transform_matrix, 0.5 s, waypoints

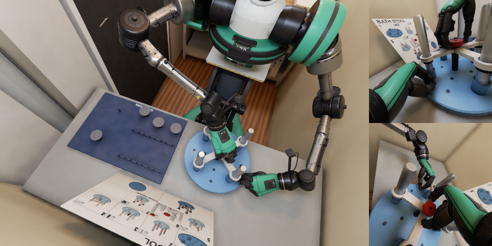R 438 85 131, -1 1 -100, 56 83 0, 59, tips 14 10 125, 24 83 126, 6 84 126, -10 41 65, -22 40 58. L 472 202 38, -13 -55 -83, -74 61 -29, 0, tips 16 -45 123, 23 -51 125, 6 -48 123, -10 -43 56, -22 -42 51. Base. Camera 715 36 804, -42 -17 -89, -43 90 2
right matrix: -0.826 0.563 -0.014 0.438 0.563 0.826 0.014 0.085 0.019 0.003 -1.000 0.131; gripper: 0.059; thumb: 0.014 0.010 0.125; index: 0.024 0.083 0.126; middle: 0.006 0.084 0.126; ring: -0.010 0.041 0.065; little: -0.022 0.040 0.058
left matrix: -0.665 -0.736 -0.127 0.472 -0.573 0.612 -0.546 0.202 0.479 -0.290 -0.828 0.038; gripper: 0.000; thumb: 0.016 -0.045 0.123; index: 0.023 -0.051 0.125; middle: 0.006 -0.048 0.123; ring: -0.010 -0.043 0.056; little: -0.022 -0.042 0.051
base: 0.000 0.000 0.000

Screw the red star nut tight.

right matrix: -0.990 -0.142 -0.010 0.441 -0.142 0.990 0.024 0.086 0.007 0.026 -1.000 0.131; thumb: 0.015 0.011 0.125; index: 0.024 0.084 0.126; ring: -0.010 0.041 0.066; little: -0.021 0.039 0.060
left matrix: -0.661 -0.739 -0.135 0.471 -0.574 0.613 -0.543 0.203 0.484 -0.281 -0.829 0.032; thumb: 0.018 -0.060 0.116; index: 0.021 -0.042 0.121; middle: 0.005 -0.042 0.121; ring: -0.010 -0.042 0.056; little: -0.021 -0.041 0.051
